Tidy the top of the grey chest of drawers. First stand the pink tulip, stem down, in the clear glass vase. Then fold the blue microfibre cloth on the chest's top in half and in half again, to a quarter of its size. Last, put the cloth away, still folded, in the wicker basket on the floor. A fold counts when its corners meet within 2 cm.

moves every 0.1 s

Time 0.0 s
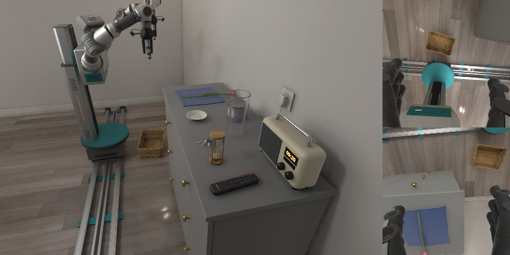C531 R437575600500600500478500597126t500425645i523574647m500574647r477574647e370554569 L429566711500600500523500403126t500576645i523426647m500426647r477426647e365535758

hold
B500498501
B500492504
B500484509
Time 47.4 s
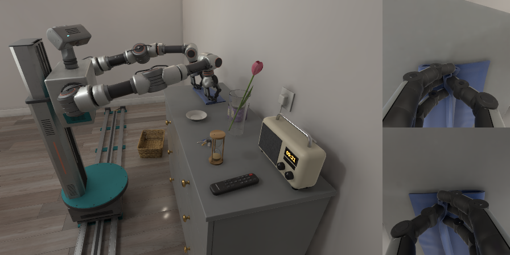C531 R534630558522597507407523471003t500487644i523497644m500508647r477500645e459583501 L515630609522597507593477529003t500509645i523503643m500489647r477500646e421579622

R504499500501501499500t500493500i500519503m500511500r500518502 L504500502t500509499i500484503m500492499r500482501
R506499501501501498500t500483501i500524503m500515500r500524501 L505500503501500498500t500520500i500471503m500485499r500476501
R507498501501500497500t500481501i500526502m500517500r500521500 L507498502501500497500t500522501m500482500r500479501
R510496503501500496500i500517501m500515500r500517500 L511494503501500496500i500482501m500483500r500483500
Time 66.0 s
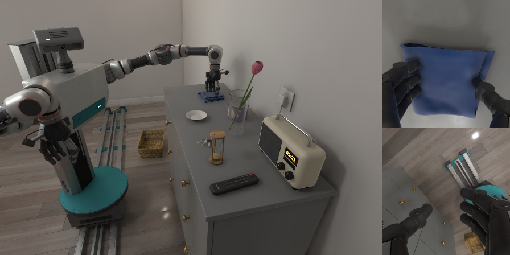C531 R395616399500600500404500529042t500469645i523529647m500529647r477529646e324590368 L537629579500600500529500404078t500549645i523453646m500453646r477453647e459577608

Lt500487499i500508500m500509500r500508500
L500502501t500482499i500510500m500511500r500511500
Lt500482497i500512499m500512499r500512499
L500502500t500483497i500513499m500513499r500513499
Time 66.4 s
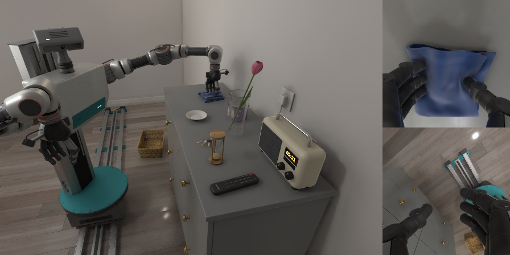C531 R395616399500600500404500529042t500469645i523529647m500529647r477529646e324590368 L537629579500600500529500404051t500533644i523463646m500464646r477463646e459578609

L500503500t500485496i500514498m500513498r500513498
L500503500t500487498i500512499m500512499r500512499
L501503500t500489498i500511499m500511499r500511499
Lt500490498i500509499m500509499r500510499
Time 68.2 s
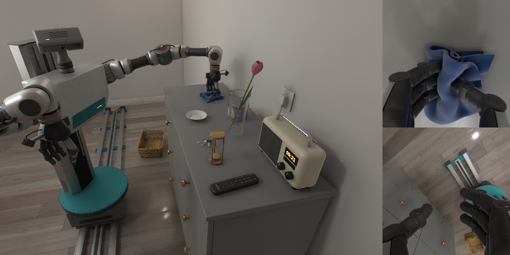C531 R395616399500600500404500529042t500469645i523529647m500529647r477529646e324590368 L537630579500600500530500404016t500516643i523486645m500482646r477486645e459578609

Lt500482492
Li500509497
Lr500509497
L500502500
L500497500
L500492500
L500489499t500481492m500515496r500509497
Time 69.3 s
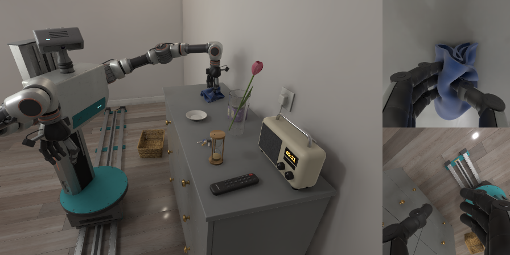C531 R395616399500600500404500529042t500469645i523529647m500529647r477529646e324590368 L537623579500600500530500404015t500515643i523488646m500482647r477488645e459575607

hold
L500500500
hold
hold
hold
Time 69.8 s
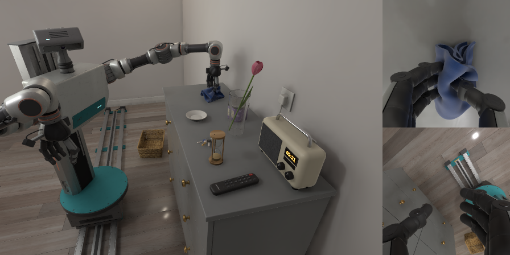C531 R395616399500600500404500529042t500469645i523529647m500529647r477529646e324590368 L537623579500600500529500404015t500515643i523488645m500482647r477488645e459575607

L498493499
L495484499
L491475498
L490471498
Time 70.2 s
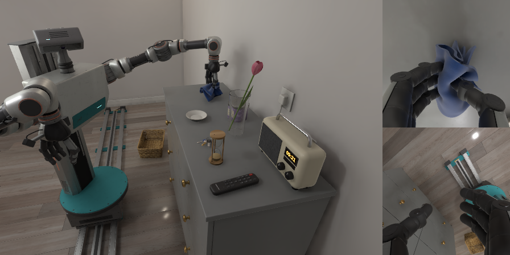C531 R395616399500600500404500529042t500469645i523529647m500529647r477529646e324590368 L534615578500600500529500404015t500515643i523488645m500482647r477488645e458572608

L492476498
L495484498
L497492499
hold
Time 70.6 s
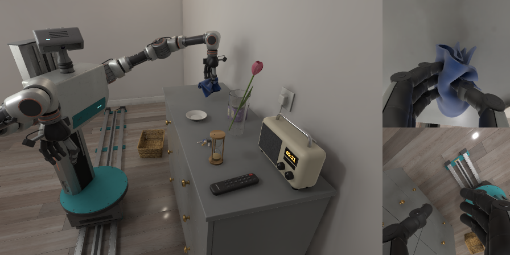C531 R395616399500600500404500529042t500469645i523529647m500529647r477529646e324590368 L532609578500600500530500404015t500515643i523488645m500482647r477488645e456568608

hold
hold
hold
hold
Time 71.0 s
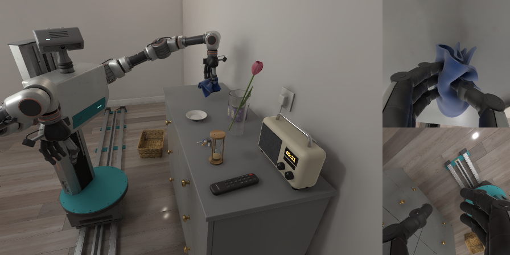C531 R395616399500600500404500529042t500469645i523529647m500529647r477529646e324590368 L532609578500600500529500404015t500515643i523488645m500482647r477488645e456568608

hold
hold
hold
hold
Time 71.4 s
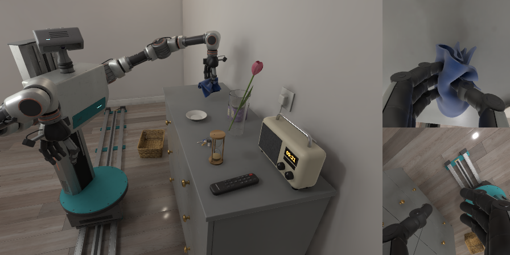C531 R395616399500600500404500529042t500469645i523529647m500529647r477529646e324590368 L532609578500600500529500404015t500515643i523488645m500482647r477488645e456568608

hold
hold
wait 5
B497504503
B492512509
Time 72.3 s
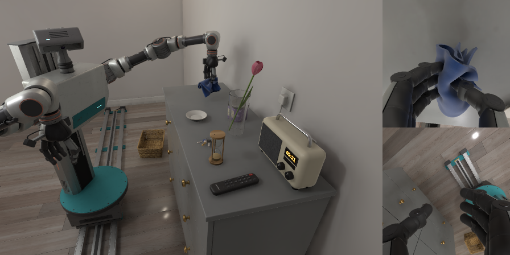C531 R395617400500600501404500529042t500469645i523529647m500529647r477529646e324590368 L531609580500600501530501405015t500515643i523488645m500482647r477488645e456568609

B487523516
B483533523
B478541529
B475547533
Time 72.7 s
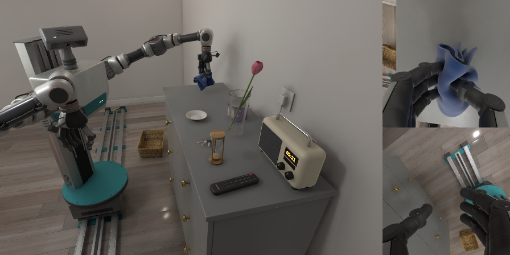C531 R401617422500600500402500522042t500469645i523529647m500529647r477529646e332590383 L523609612500600500537500407015t500515643i523488645m500482647r477488645e447568631

B474553536
B474558539
B475561541
B476561541
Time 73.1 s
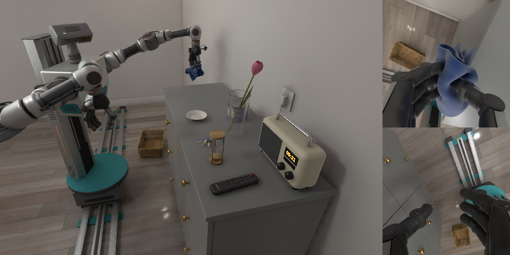C531 R409616459500600500400500510042t500469645i523529647m500529647r477529646e345590410 L508609662500600500548500412015t500515643i523489645m500482647r477488645e430568671

B479559539
L499499499500499500500 B483556536
L501500499 B486550532
B489543528
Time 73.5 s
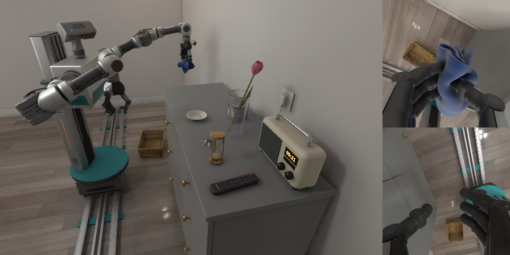C531 R415616493500600500400500499042t500469645i523529647m500529647r477529646e356590439 L491609705500600500557500418015t500515643i523489645m500482647r477488645e412568707

B492535523
B494525516
B497514509
hold
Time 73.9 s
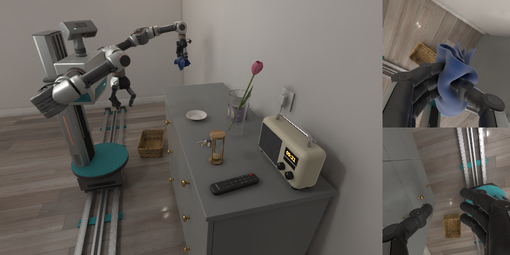C531 R417616507500600500400500495042t500469645i523529647m500529647r477529646e362590452 L484609722500600500561499421015t500515643i523489645m500483647r477488645e403568723

hold
hold
hold
hold
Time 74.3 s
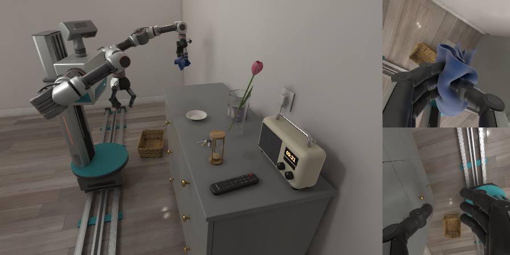C531 R417616506500600500400500495042t500469645i523529647m500529647r477529646e362590452 L485609721500600500561500421015t500515643i523489645m500483647r477488645e403568723

hold
hold
hold
hold
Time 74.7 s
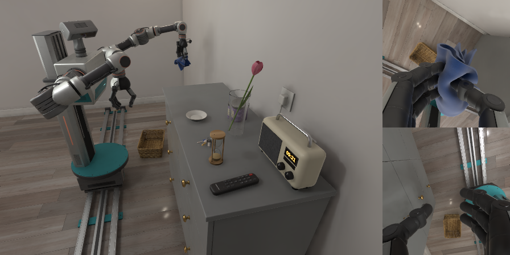C531 R417616506500600500400500495042t500469645i523529647m500529647r477529646e362590452 L485609721500600500561500421015t500515643i523489645m500483647r477488645e403568723

hold
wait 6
L495510499500501500500
L489521499500502500500
L484530499500503500500
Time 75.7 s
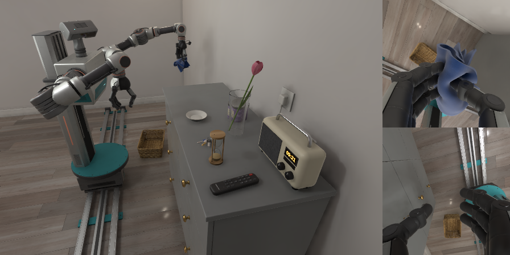C531 R417616506500600500400500495042t500469645i523529647m500529647r477529646e362590452 L482613721500600500559500419015t500515643i523489645m500483647r477488645e401569727

L480537498500504500500
L476546497500505500500
L472554497499506500500
L470558497499507501500
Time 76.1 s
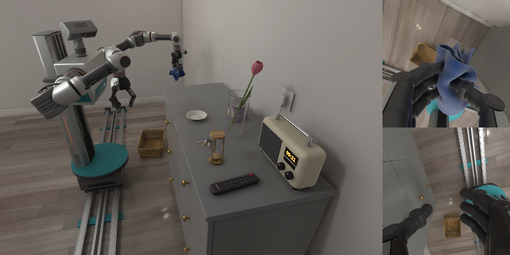C531 R417616506500600501400500495042t500469645i523529647m500529647r477529646e362590452 L472633719501600501553500415015t500515643i523489645m500483647r477488645e391576740

L469559496499507501500e481519522
L469558496499507500500
L469558496500507500500
L470559496500507500500
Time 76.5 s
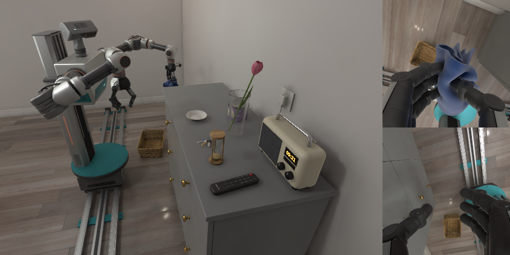C531 R417616506500600500400500495042t500469645i523529647m500529647r477529646e362590452 L459659717500600501543501410015t500515643i523489645m500483647r477488645e383585749

L470559496499507500500
L469559496499507500500
L469558496500507500500t500481491
L469558496500507500500
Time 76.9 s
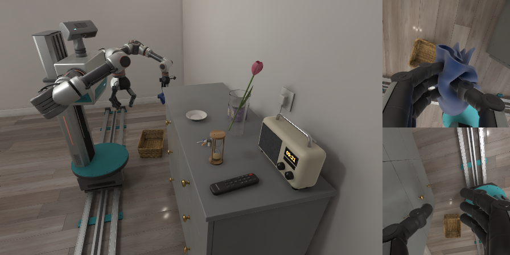C531 R417616506500600500400500495042t500469645i523529647m500529647r477529646e362590452 L445686715500600500534500406014t500515643i523489645m500483647r477489645e379595753

L470559496499507500500
L470559496499508500500e494528503
L469558497500508500500e495529502
L469558497500507500500
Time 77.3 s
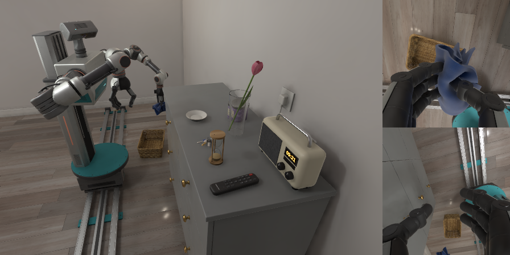C531 R417616506500600500400500495042t500469645i523529647m500529647r477529646e362590452 L432712713500600500523500403014t500514643i523488645m500483647r477489645e377607755

L469558496500507500500
L469558495500507500500
L470558495500507499500e500532494
L470557497500507499500
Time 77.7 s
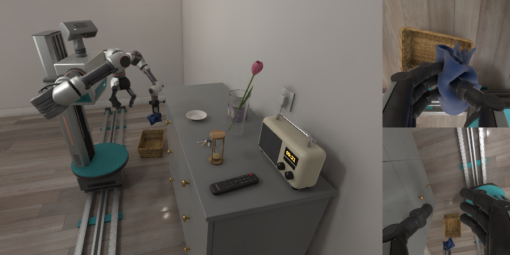C531 R417616506500600500400500495042t500469645i523529647m500529647r477529646e362590452 L418738711500600500513500401014t500514643i523488645m500483647r477489645e378620752

L471555497500507500500
L476546497500506500500
L480536497500505499500
L485528498500504499500
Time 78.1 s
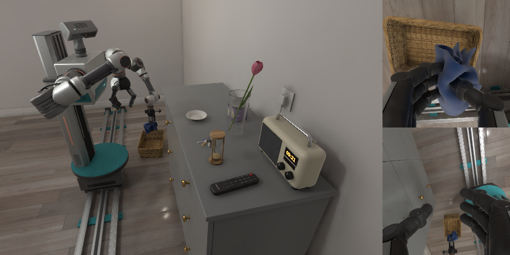C531 R417616506500600500400500495042t500469645i523529647m500529647r477529646e362590452 L408758710500600500504500400013t500514643i523488645m500483647r477489645e379632747

L489521499500503500500
L494511499
L498503500
hold
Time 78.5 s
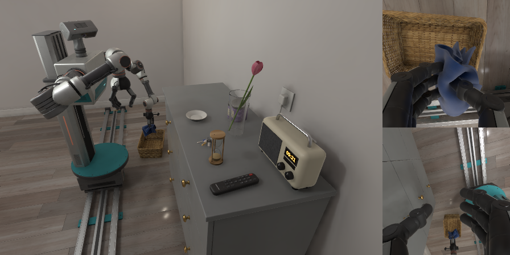C531 R417616506500600500400500495042t500469645i523529647m500529647r477529646e362590452 L404764709500600500502500400013t500514643i523488645m500483647r477489645e380636746

L501499500500501499500
hold
L500500500500501500500
hold
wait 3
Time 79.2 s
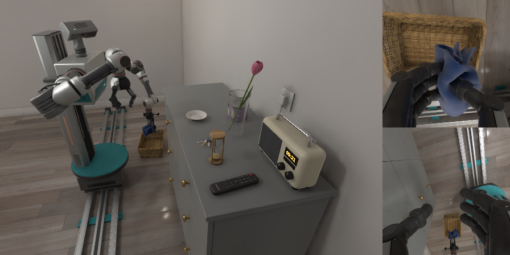C531 R417616506500600500400500495042t500469645i523529647m500529647r477529646e362590452 L405764709500600500501500400013t500514643i523488645m500483647r477489645e380636746

R500504500e500504500 L500504500e502503499
R500511500e500511500 L500511500e502510499
R500518500e500518500 L500517500e501517500
R500523500e499522500 L500523500e500522499
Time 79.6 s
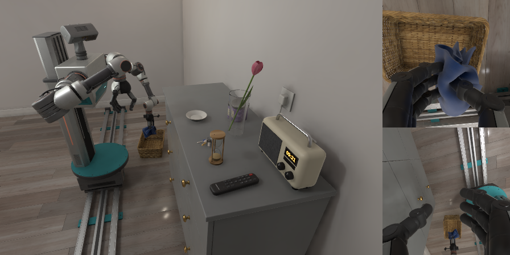C531 R417622506500600500400500495042t500469645i523529647m500529647r477529646e362594452 L405770709500600500501500400013t500514643i523488645m500483647r477489645e380640745

R500526500e499523499 L500526500e501525497
R500523500e499521500 L500523500e501522498
R500520500e500520500 L500520500e500520500
R500519500e500520500 L500519500e500520501
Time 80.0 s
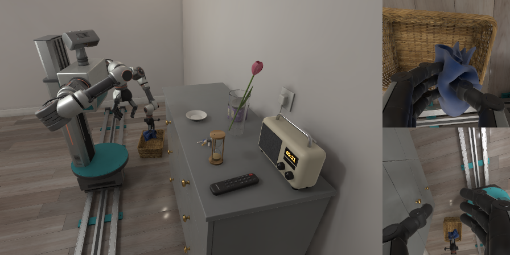C531 R417632506500600500400500495042t500469645i523529647m500529647r477529646e361604452 L405780709500600500501500400013t500514643i523488645m500483647r477489645e380650745

R500522500e500521500 L500521500e500521500
R500520500e500520500 L500520500e500520500
R500518500e500519500 L500519500e500519500
R500519500e500519500 L500519500e500519500
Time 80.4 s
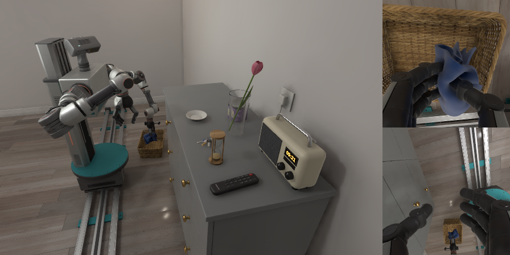C531 R417641506500600500400500495042t500469645i523529647m500529647r477529646e361613452 L405789709500600500501500400013t500514643i523488645m500483647r477489645e380659745

R500518500e500519500 L500518500e500518501
R500513500e502517501 L500513499e499515503
R500506500 L500506500
hold
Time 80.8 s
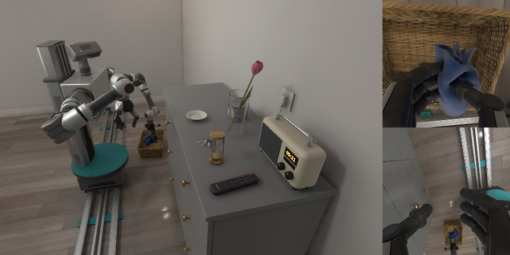C531 R417646506500600500400500495042t500469645i523529647m500529647r477529646e362619452 L405794709500600500501500400013t500514643i523488645m500483647r477489645e380665746

L500500500
hold
hold
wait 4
L500509500
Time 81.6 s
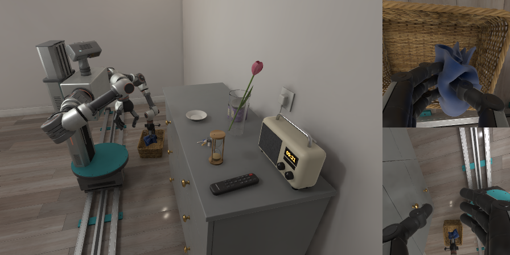C531 R417646506500600500400500495042t500469645i523529647m500529647r477529646e362619452 L405794709500600500501500400013t500514643i523488645m500483647r477489645e380665745

L501520500
L502531499
L502538500500501500500
L501540504
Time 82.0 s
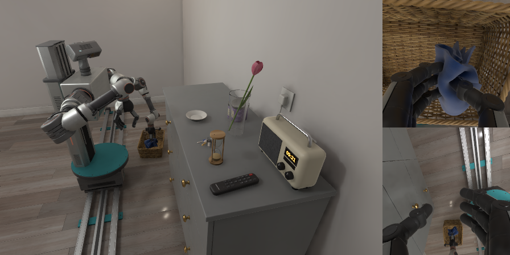C531 R417646506500600500400500495042t500469645i523529647m500529647r477529646e362619452 L405806709499600500501500400013t500514643i523488645m500483647r477489645e382674739

L501537509
L501530516
L501523522
L501519525
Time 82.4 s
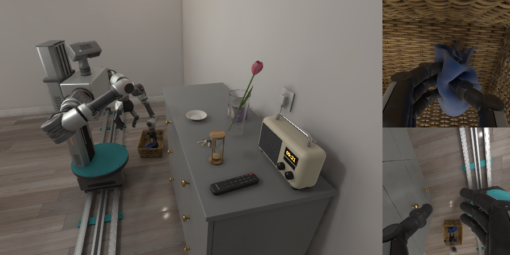C531 R417646506500600500400500495042t500469645i523529647m500529647r477529646e362619452 L406820715499600500501500400013t500514643i523488645m500483647r477489645e377686733

L500518525
L500517522
L500516519
L500514515
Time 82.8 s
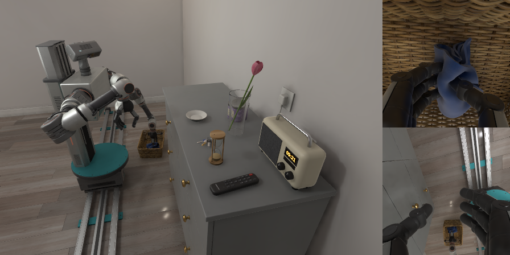C531 R417646506500600500400500495042t500469645i523529647m500529647r477529646e362619452 L406827725499600499501499400013t500514643i523488645m500483647r477489645e370694730

L500512512
L501511510
L500510508
L499506505
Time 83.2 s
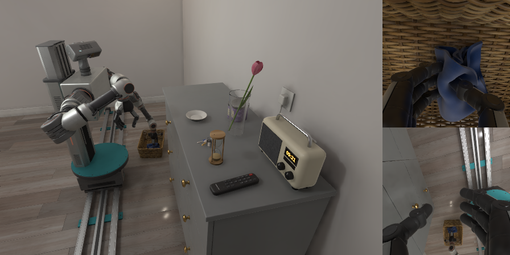C531 R417646506500600500400500495042t500469645i523529647m500529647r477529646e362619452 L406832729499600499500499400013t500514643i523489645m500483647r477489645e367700725

L499503502
hold
hold
L500500500
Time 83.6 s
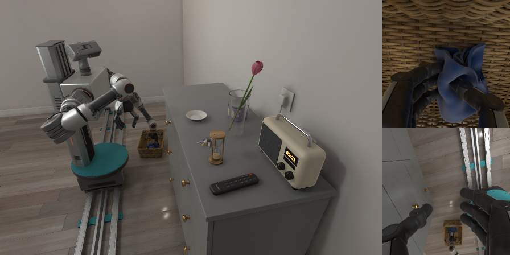C531 R417646506500600500400500495042t500469645i523529647m500529647r477529646e362619452 L406832730500600499500499400013t500514643i523489645m500483647r477489645e367701724

hold
hold
hold
L500500500
hold
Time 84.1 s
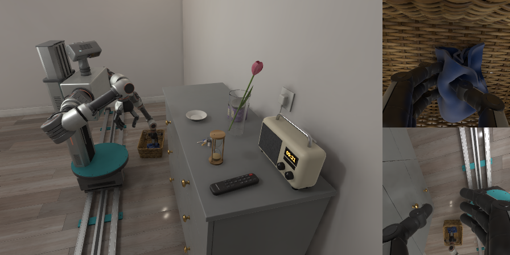C531 R417646506500600500400500495042t500469645i523529647m500529647r477529646e362619452 L406832730500600500500500400013t500514643i523489645m500483647r477489645e367700725

hold
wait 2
L500501500500500500500t500488495i500504499m500510497r500503499
Lt500509501i500485502m500491500r500484502
Lt500532503i500470502m500475501r500470503
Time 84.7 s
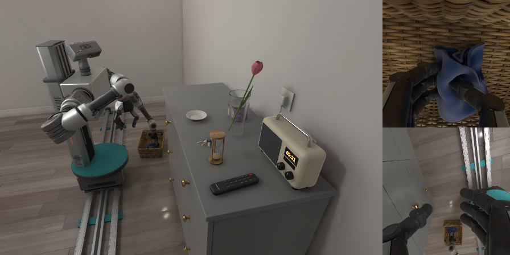C531 R417646506500600500400500495042t500469645i523529647m500529647r477529646e362619452 L406832730500600499501499400021t500517643i523482647m500478647r477482646e367700725

Lt500537502i500464500m500469499r500464501
Lt500539500i500470499m500469498r500471500
Lt500527498i500484499m500484499
Lt500510499m500494499r500493499
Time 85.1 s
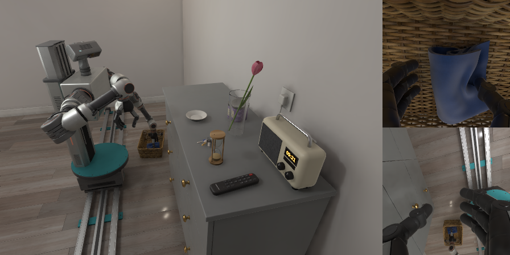C531 R417646506500600500400500495042t500469645i523529647m500529647r477529646e362619452 L406832730500600500500500400090t500556645i523449647m500448647r477450647e367701725

Lt500501500i500499500
Lt500496501m500501500
Lt500497500
Lt500498500
hold
Lm500501500
L500496500t500494500i500506500m500506500r500506500
L499490500t500489500i500511500m500512500r500512500
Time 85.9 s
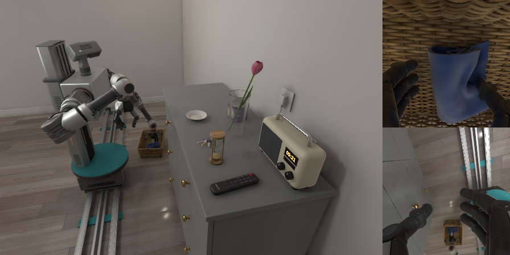C531 R417646506500600500400500495042t500469645i523529647m500529647r477529646e362619452 L406831730500600500500500400085t500552645i523450647m500450647r477450647e367700726

L499484498t500489500i500512500m500512500r500512500
L499479496t500491500i500512500m500512500r500512500
L499480492i500512500m500512500r500512500
L498485487t500495500i500512500m500512500r500512500
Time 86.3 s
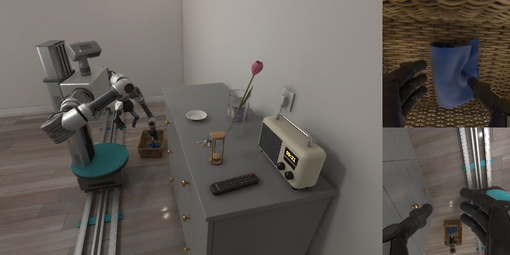C531 R417646506500600500400500495042t500469645i523529647m500529647r477529646e362619452 L405823728501600500500500400060t500542645i523464647m500464647r477464647e370690734

L498490485t500492500i500512500m500512500r500512500
L498493486t500488500i500512500m500512500r500512500
L499496491t500488500i500512500m500512500r500512500
L499498496t500488500i500507500m500510500r500510500
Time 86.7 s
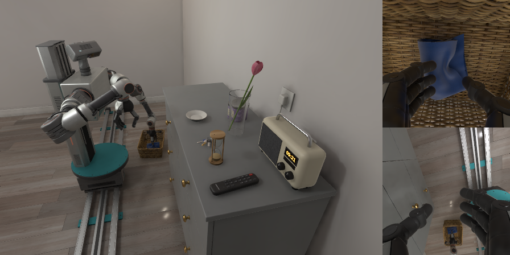C531 R417646506500600500400500495042t500469645i523529647m500529647r477529646e362619452 L405820723500600500500500400036t500532645i523478647m500478647r477478647e373686736

Lt500488500i500506500m500505500r500505500
Lt500488500i500504500m500504500r500504500
Lt500497499i500503499m500502499r500503499
Lt500495498i500505499m500505499r500505499
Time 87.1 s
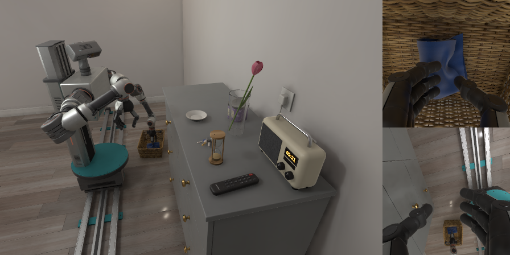C531 R417646506500600500400500495042t500469645i523529647m500529647r477529646e362619452 L405820722500600500500500400019t500520645i523484647m500484647r477484647e373686736

Lt500496500i500501500m500501500r500501500
Lt500496500i500501500m500501500r500501500
Lt500500501i500499501m500499501r500498501
Lt500499500i500501500m500500501r500499500
Li500496500m500498500r500498500
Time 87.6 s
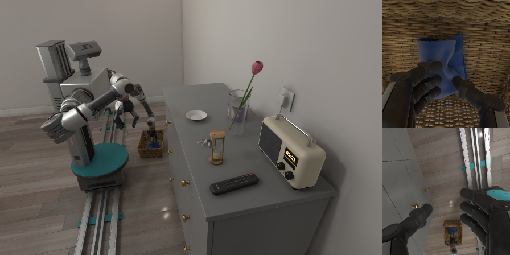C531 R417646506500600500400500495042t500469645i523529647m500529647r477529646e362619452 L404820722500600500500500400014t500518645i523486647m500485647r477485647e373686736

Lt500499500i500497499m500497499r500497499
Li500493502m500493502r500493502
Li500493502m500493502r500493502
Li500493502m500493502r500493502
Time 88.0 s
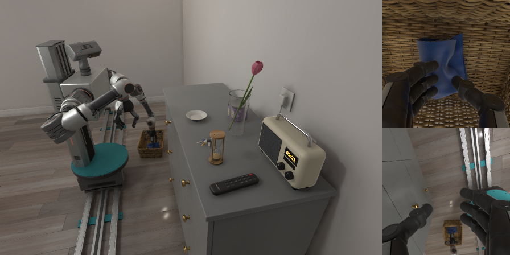C531 R417646506500600500400500495042t500469645i523529647m500529647r477529646e362619452 L404820722500600500500500400020t500517645i523479648m500479648r477479648e373686736

Li500493501m500493501r500493501
Li500493501m500493501r500493501
Li500493501m500493501r500493501
Li500493501m500493501r500493501
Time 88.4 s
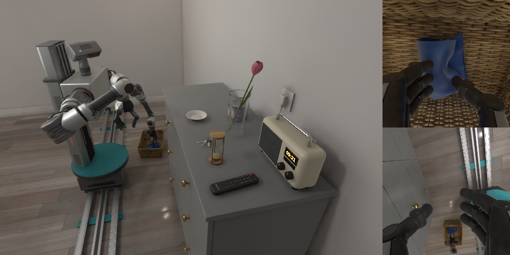C531 R417646506500600500400500495042t500469645i523529647m500529647r477529646e362619452 L404820722500600500500500400028t500517645i523471649m500472649r477472649e373686736

Li500493501m500493501r500493501
Li500493501m500493501r500493501
Li500493500m500493500r500493500
Li500493500m500493500r500493500
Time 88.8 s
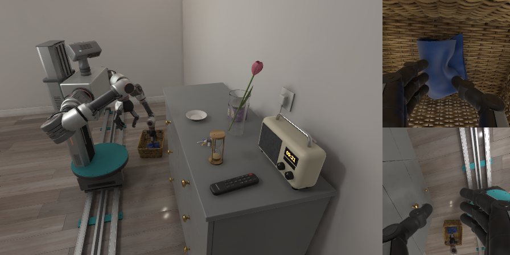C531 R417646506500600500400500495042t500469645i523529647m500529647r477529646e362619452 L405820722500600500500500400036t500517645i523463650m500464650r477464650e373686736

Li500493500m500493500r500493500
L501500500501500499500i500493500m500493500r500493500
L502501501502500498500i500493500m500493500r500493500
L503501502502499497500i500493500m500493500r500493500
